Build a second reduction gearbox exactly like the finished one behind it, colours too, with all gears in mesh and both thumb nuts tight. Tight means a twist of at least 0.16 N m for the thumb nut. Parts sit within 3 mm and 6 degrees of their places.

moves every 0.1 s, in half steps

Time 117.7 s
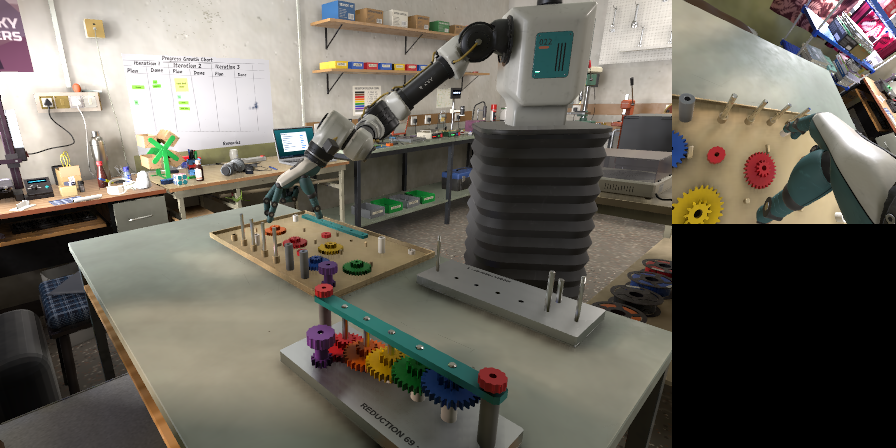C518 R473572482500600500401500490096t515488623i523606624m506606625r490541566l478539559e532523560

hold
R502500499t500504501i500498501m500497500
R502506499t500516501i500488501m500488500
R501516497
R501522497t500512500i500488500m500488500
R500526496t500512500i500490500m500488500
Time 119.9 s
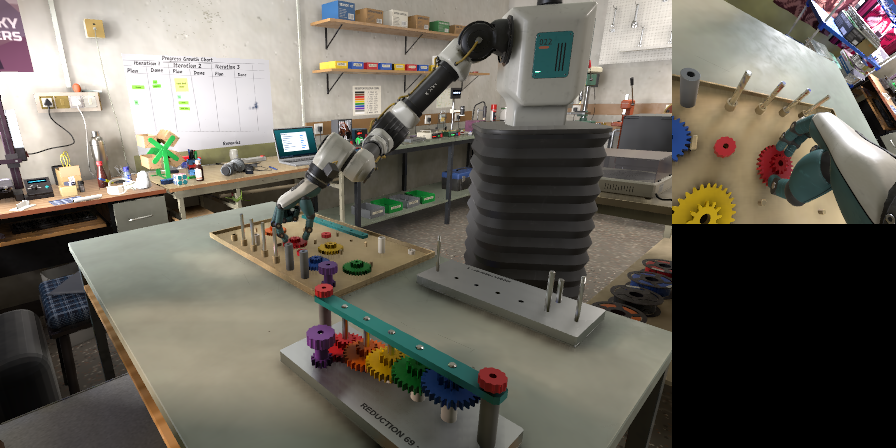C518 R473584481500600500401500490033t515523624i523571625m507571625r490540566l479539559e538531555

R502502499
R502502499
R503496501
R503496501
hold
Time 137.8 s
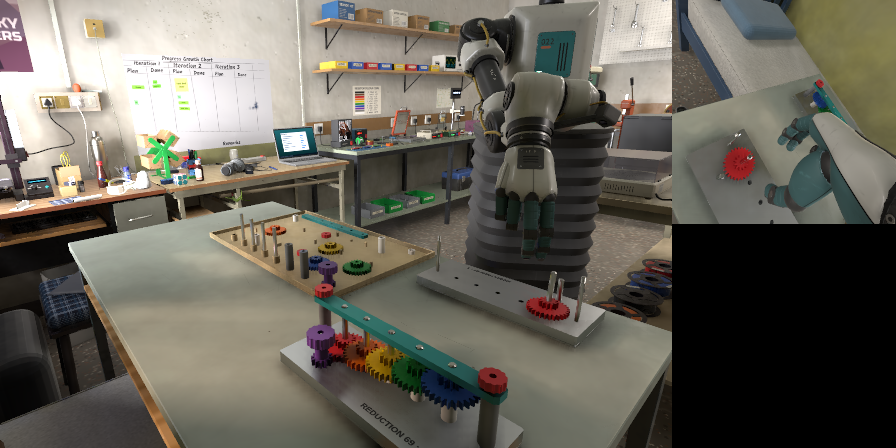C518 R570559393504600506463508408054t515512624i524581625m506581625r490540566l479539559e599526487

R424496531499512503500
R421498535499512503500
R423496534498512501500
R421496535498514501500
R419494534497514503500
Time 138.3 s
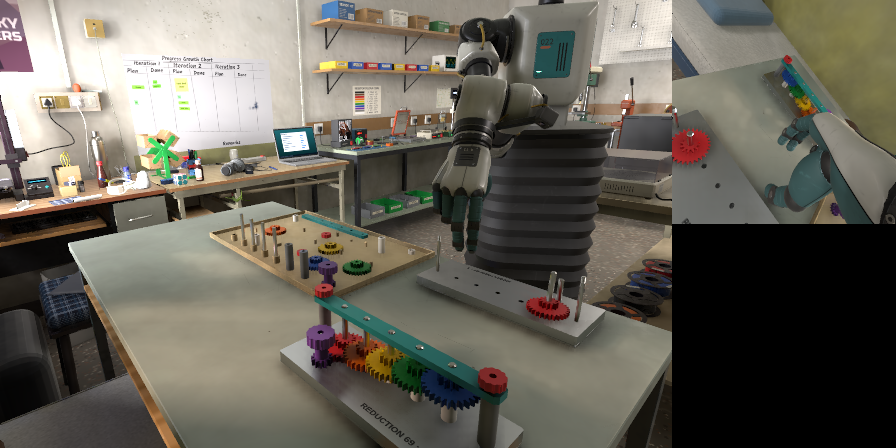C518 R549559402504600504452506412054t515512624i524581625m506581625r490540566l479539559e587530492

R420494533497512503500
R424492531499512503500
R423492534498514501500
R423492534498514501500
R420494533499512503500
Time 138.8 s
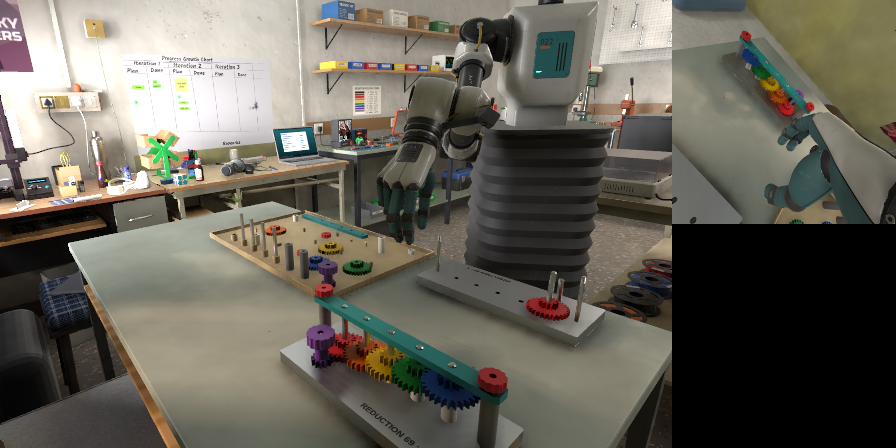C518 R528558410502600502443503418054t515512624i524581625m506581625r490540566l479539559e574532498

R420494531499512503500
R420496531499512503500
R422496530497514503500
R422502530497514503500
R426510530498512501500
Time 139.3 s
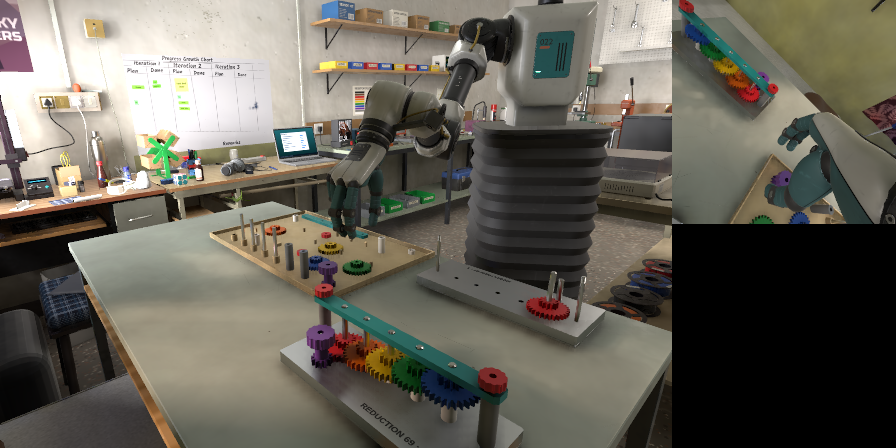C518 R507558417501600501434501425054t515512624i524581625m506581625r490540566l479539559e562530503

R434518529498510501500
R442524526499508503500
R454530525
R470528521
R482520514
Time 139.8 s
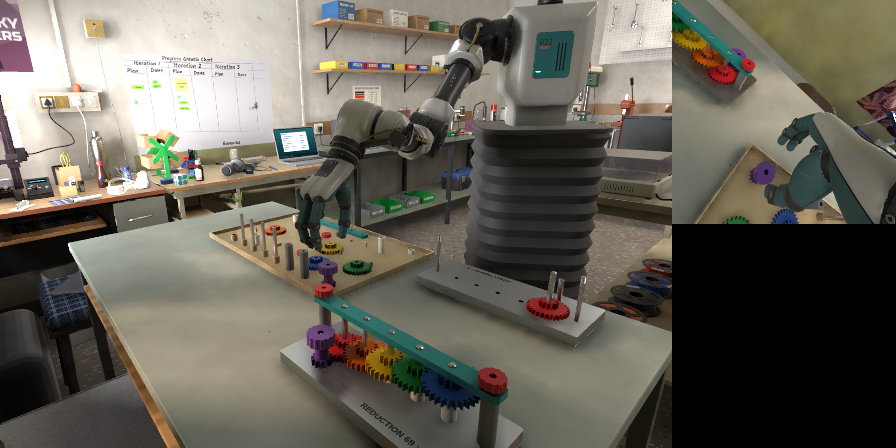C518 R495566423500600500430500428054t515512624i524581625m506581625r490540566l479539559e555529508

R490508508
hold
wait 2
R503496501
Rt500501500
R503500501t500506500i499497500m500497500
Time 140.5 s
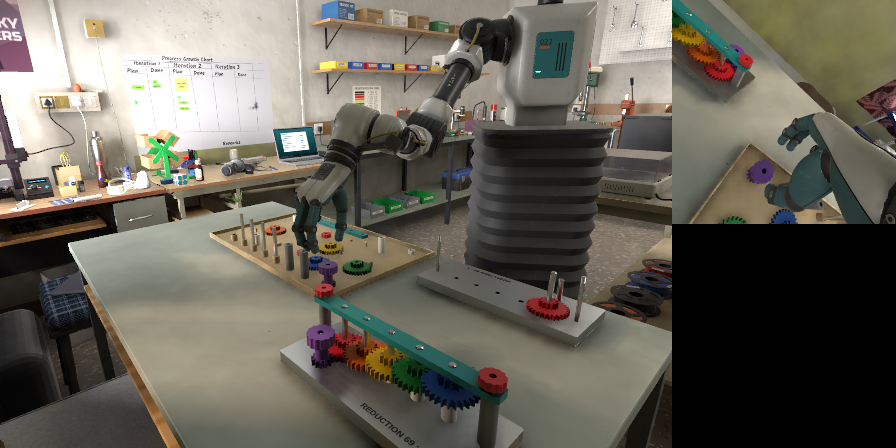C518 R494567424500600500430500428053t515513624i524581625m506581625r490540566l479539559e554529508

R503506503t500503500
R505516502500502500500t501507500i499497500m500497499
R506524504500504500500t500499500i500499500m500499500
R506530504500504500500t500499500
R506530504498504501500
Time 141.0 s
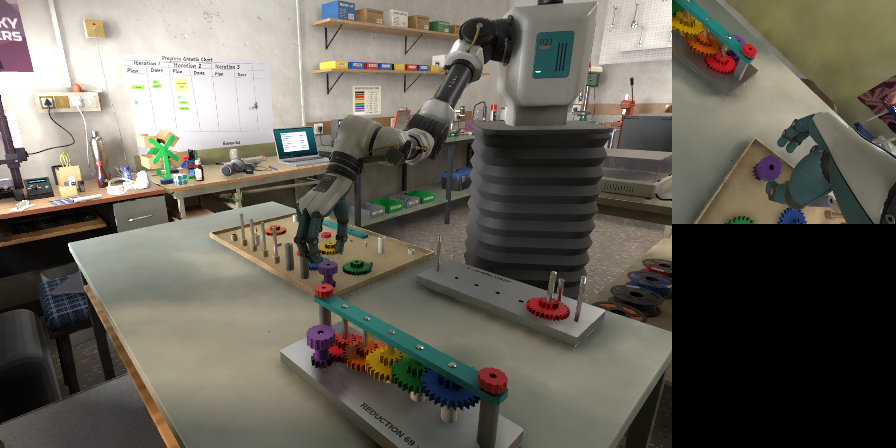C518 R494573424500600500429500430047t515516624i523578625m506578625r490540566l479539559e556530508

R505528502498504501500
R505524502500504500500
R503516501
R503510501500502500500
R503504501
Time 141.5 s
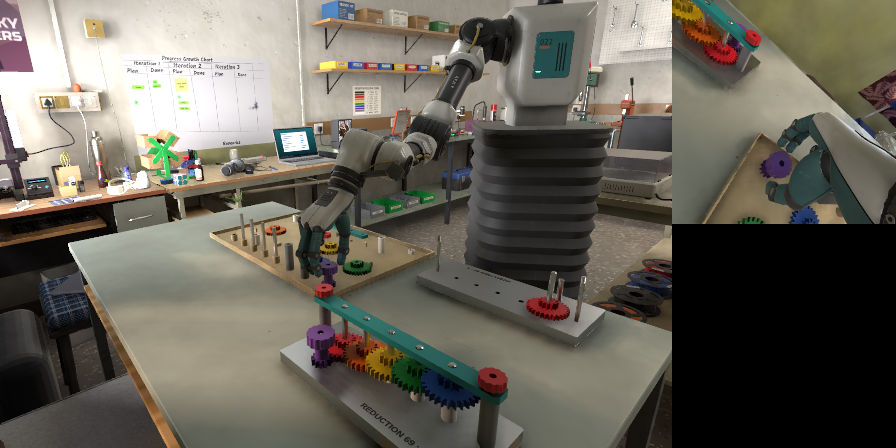C518 R495579424500600500427500432047t515515624i523578625m506578625r490540566l479539559e557531508

hold
hold
Rt500505500i500495500m500495500
hold
Ri500495500m500495500
Rt500504500i500495500m500495500
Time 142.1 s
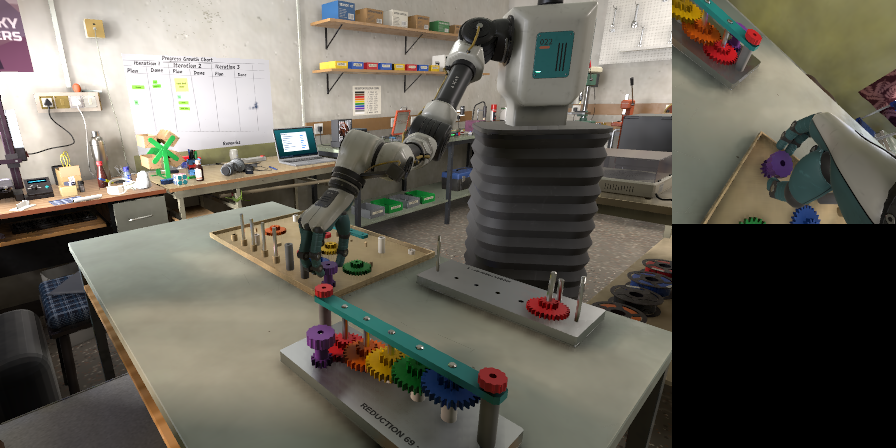C518 R495579424500600500427500432038t515520624i523573625m506573625r490540566l479539559e557531508

Ri500496500m500495500
Rt500503500i500496500m500495500
Rt500504500i500495500m500495500
Rt500499500m501500500
Rt500502500i500499500m500498499
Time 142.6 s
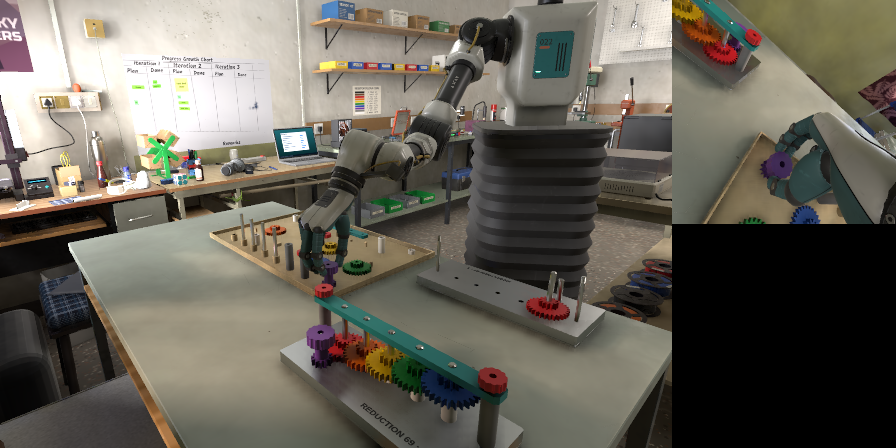C518 R495579424500600500427500432032t515521624i524567626m506569626r490540566l479539559e557531508

Rt501509498i500497499m500495498r500500499l500500499
Rt501517496i499495498m499492497r500500497l500500497
Rt501518496i499493498m500492497
Rt501517496i499492498m500491497r500500497
Rr500500497l501501498
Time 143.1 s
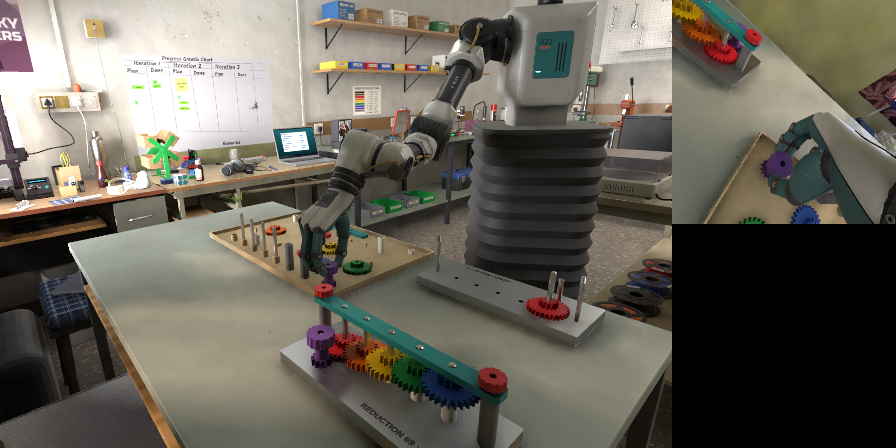C518 R495579424500600500427500432029t515524624i524567625m506568625r490540562l479539556e557531508

Rl501501498
Rr500500497l501501498
Rl500500498
Rr500501497l500500498
R503494501
R503490503l500501498
R503486503
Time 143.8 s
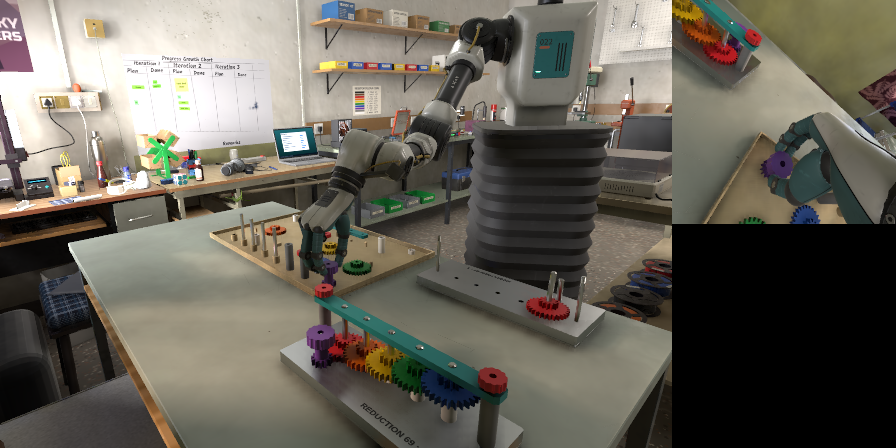C518 R495579424500600500427500432029t515524624i524567625m506568625r490541558l479540552e557531508

R503480501r499501499
R503474501
R503466501
R503458501r500501499l500501499
R503450501
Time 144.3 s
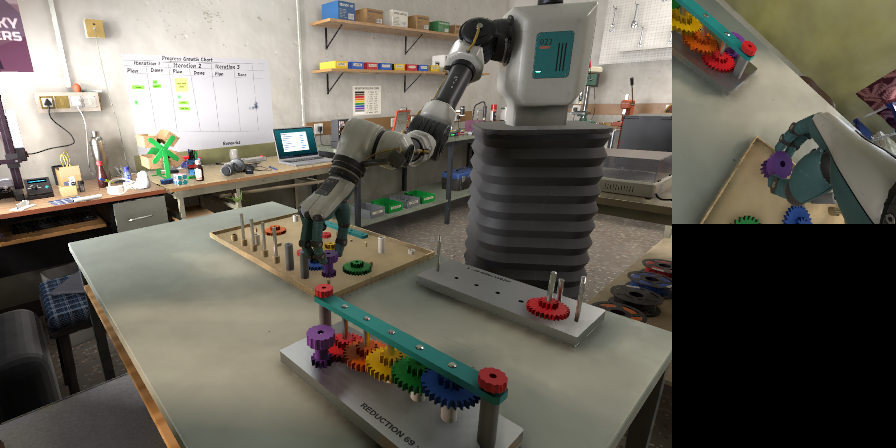C518 R495573424500600500427500432029t515524624i524567625m506568625r490542557l479541551e556530508

R504444500500498500500
R506440500500496500500
R512438497500490500500
R521440493500484500500
R531450492500480500500
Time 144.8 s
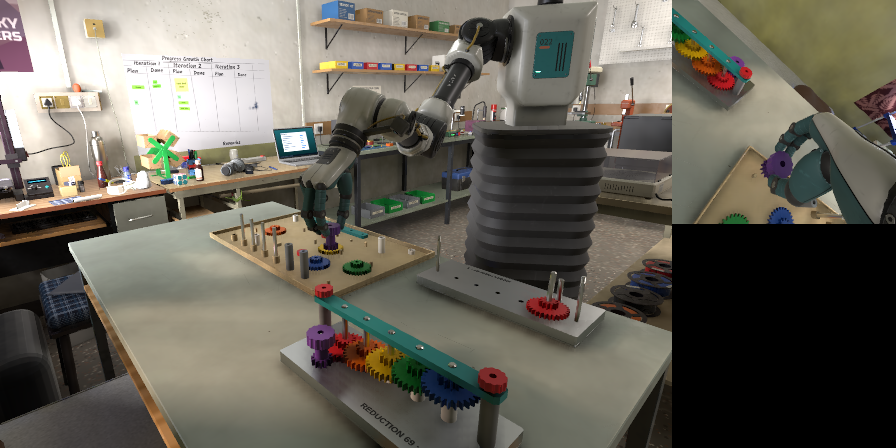C518 R497559423500600500431500427029t515524624i524567625m506568625r490542556l478542551e554529508

R544462491500480500500
R552476489500480500500
R556488488500480500500
R557492487500478500500
R559494486500478500500
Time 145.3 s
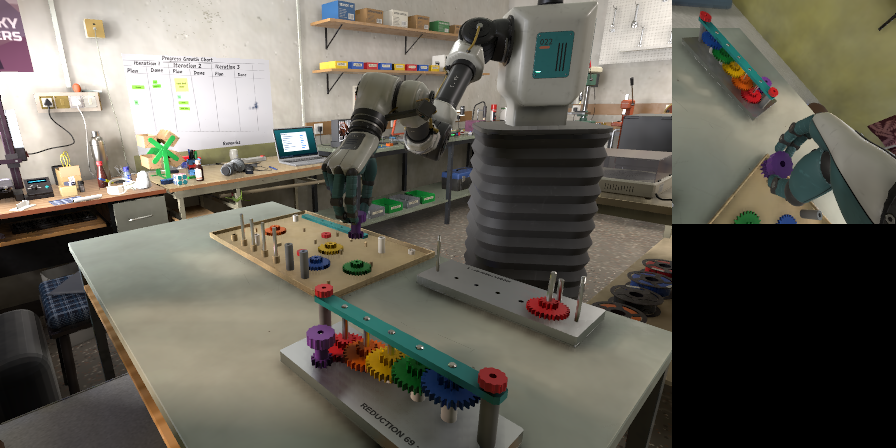C518 R509554420500600500446500416029t515524624i524567625m506568625r490542556l478542550e558531508

R559494486500480500500
R559498486499480498500
R557498487499480498500
R559498485500480500500
R559496485500480500500
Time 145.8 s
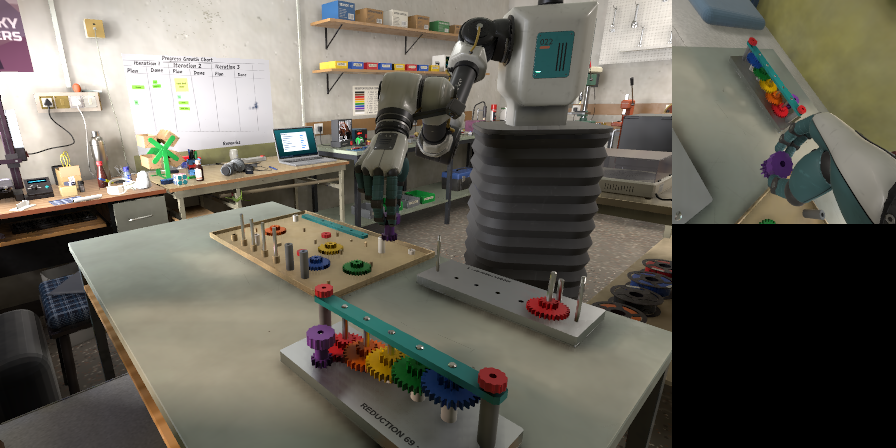C518 R523554416500600500462500408029t515524624i524567625m506568625r490542556l478542550e564533506

R559496486500478500500
R559494486500478500500
R559492486500480500500
R561490486500480500500
R559494485500480500500t502517496r500501500
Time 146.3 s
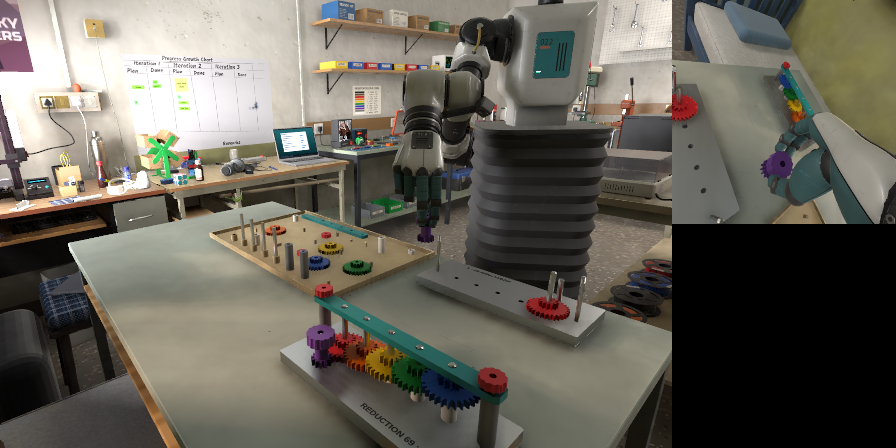C518 R538553411500600500479500402029t515524624i524567625m506568625r490542556l478542550e572535503

R558496483499480498500
R559498485499480498500
R560496484500478500500
R559494485500478500500
R560492484500480500500
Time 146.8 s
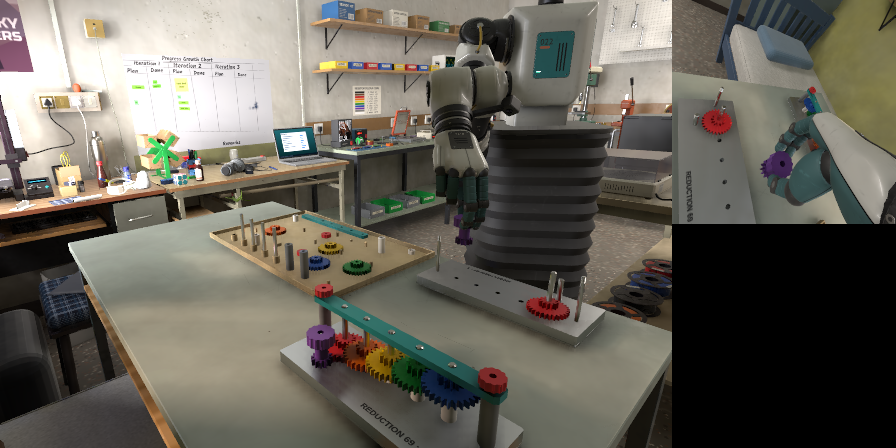C518 R553553407500600500498500400029t516524624i524567625m506568625r490543556l478542550e580534499

R559494485500480500500
R559494485500480500500
R559494486500480500500
R562494487500480500500
R560496488500480500500
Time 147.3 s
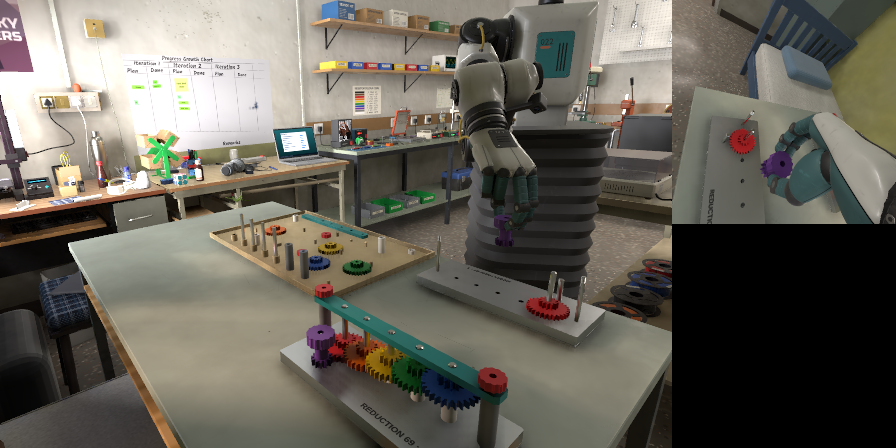C518 R567552403500600500516500401029t516524624i524567625m506568625r490543556l478542550e588532495

R560496488500480500500
R557496485500480500500t501512498i499494499m500494499
R558496483500482500500
R556502483500486500500
R550510486497492499500
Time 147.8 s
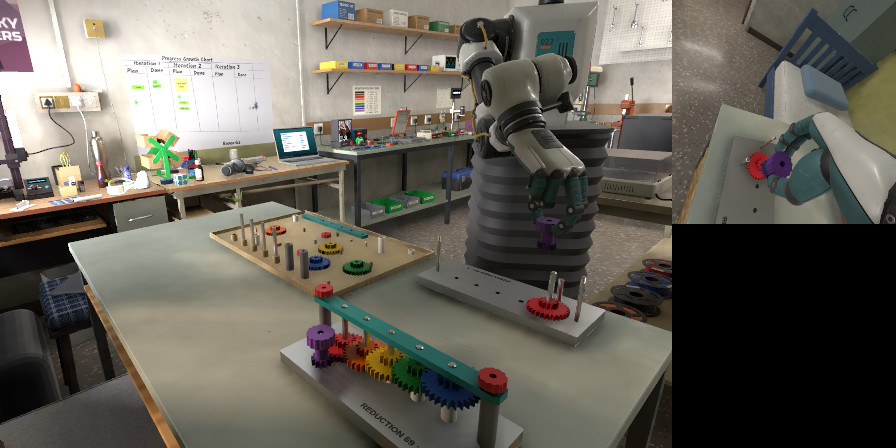C518 R582553398500600501532500405029t516523624i524567625m507568626r490543556l478542550e596529491

R537524489
R524532495
R514532498500500500500
R508528499
R504524500
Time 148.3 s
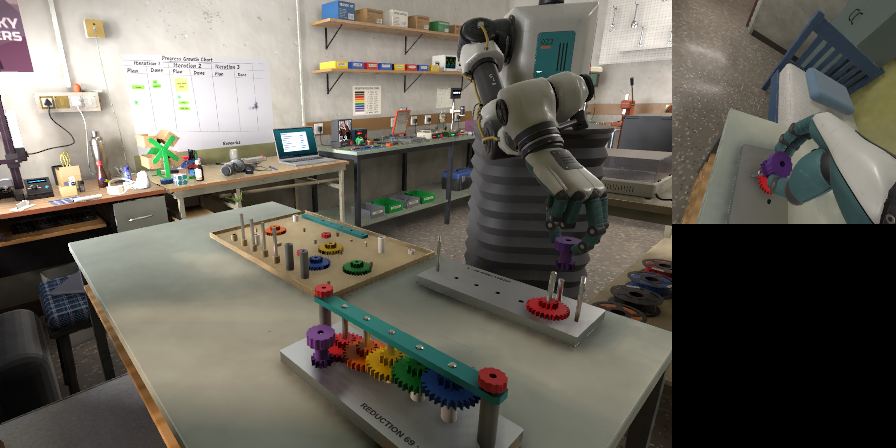C518 R587560396501600500533500406029t516523624i524567625m507568626r490543556l478542550e599530492

R503516503
R502510504
R503504503
hold
hold
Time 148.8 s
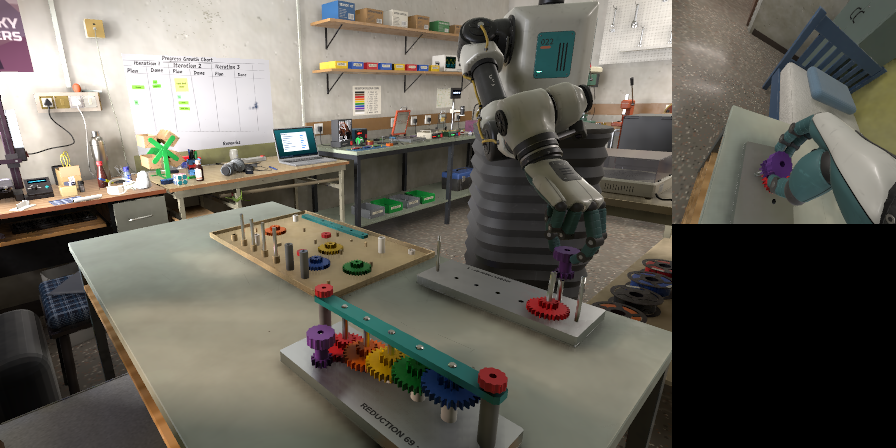C518 R588564397501600500533500406029t516523624i524567625m507568626r490543556l478542550e600531493

hold
R501496502499500503500
R502498504500498504500
R502500504500498504500
R502500504500498504500
hold
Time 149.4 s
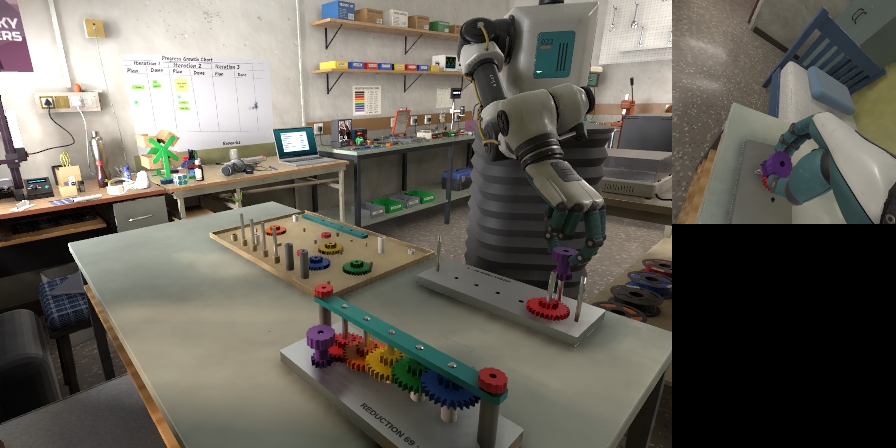C518 R587564397498600500534500406029t516523624i524567625m507568626r490543556l478542550e600531493

R503496501
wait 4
R503498503
hold
R503500501
R503500501
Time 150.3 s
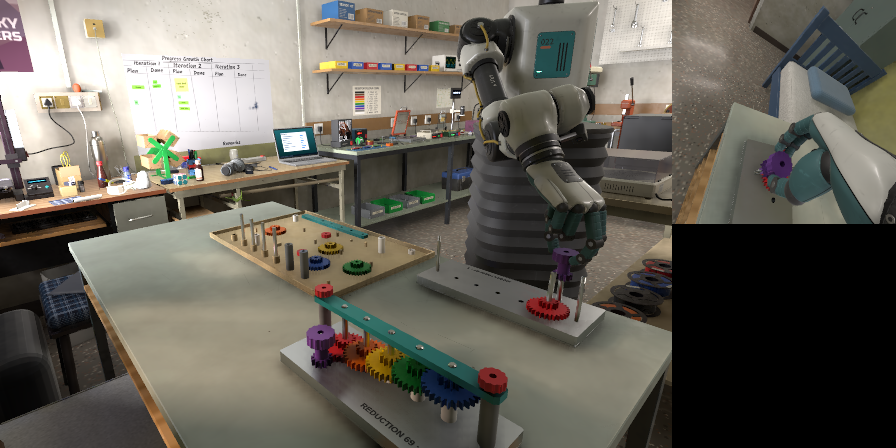C518 R588565397498600500534500406029t516523624i524567625m507568626r490543556l478542550e601531493

R501502502
R501502502
R501504502
R503508501
R503510503
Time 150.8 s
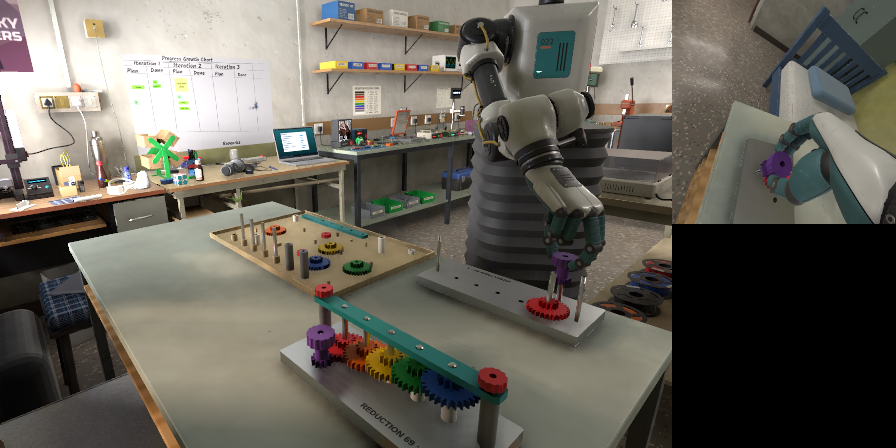C518 R587567397498600500534501406029t516523624i524567625m507568626r490543556l478542550e600532493

R503510503
R503508501
R503508501
R503508501
R503508501
